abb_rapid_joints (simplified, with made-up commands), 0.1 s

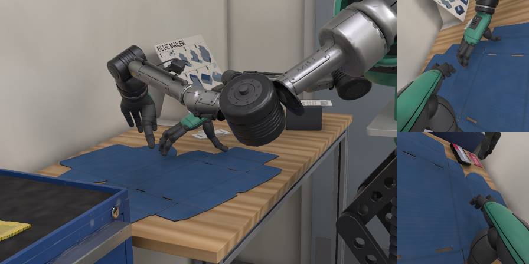R joints 37 21 -48 86 41 -56 -3, 528 -5 25, 5 5 -100, 71 70 7, 96, tips 15 -36 106, 21 130 107, 4 131 108, -13 131 104, -30 124 85. L joints 47 40 -37 82 80 -78 -34, 528 195 117, -14 -4 -99, -52 85 4, 96, tips 15 36 106, 21 -130 107, 4 -130 108, -13 -131 105, -30 -123 86. Torso joints 349. Base. Camera -150 1273 484, 45 -86 -26, -89 -45 -3
T_ROB_R: MoveAbsJ [37.4,21.2,-47.8,86.4,41.2,-56.0,-2.8], v10, fine, tool0;
T_ROB_R: g_MoveTo 96.0;
T_ROB_R: Set_thumb [15.4,-36.2,105.9];
T_ROB_R: Set_index [21.2,130.0,107.1];
T_ROB_R: Set_middle [3.8,130.6,108.0];
T_ROB_R: Set_ring [-12.7,130.9,104.4];
T_ROB_R: Set_little [-30.5,124.0,84.7];
T_ROB_L: MoveAbsJ [46.8,40.0,-36.6,81.5,79.6,-78.2,-34.4], v10, fine, tool0;
T_ROB_L: g_MoveTo 96.0;
T_ROB_L: Set_thumb [14.9,36.1,106.0];
T_ROB_L: Set_index [21.1,-129.5,106.8];
T_ROB_L: Set_middle [3.9,-130.4,108.3];
T_ROB_L: Set_ring [-12.6,-130.7,104.7];
T_ROB_L: Set_little [-30.1,-122.7,86.2];
Set_torso [348.6];
Set_base [0.0,0.0,0.0];

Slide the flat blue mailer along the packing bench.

T_ROB_R: MoveAbsJ [37.3,21.1,-47.9,86.3,41.2,-55.9,-2.9], v10, fine, tool0;
T_ROB_R: Set_index [21.1,129.7,107.5];
T_ROB_R: Set_ring [-12.6,130.8,104.7];
T_ROB_R: Set_little [-30.9,125.0,83.1];
T_ROB_L: MoveAbsJ [50.5,37.4,-42.7,71.6,85.8,-73.0,-49.2], v400, fine, tool0;
T_ROB_L: Set_thumb [15.0,36.1,106.0];
T_ROB_L: Set_middle [3.9,-130.2,107.7];
T_ROB_L: Set_little [-30.9,-125.3,82.7];
Set_torso [349.8];
Set_base [0.2,0.2,0.0];
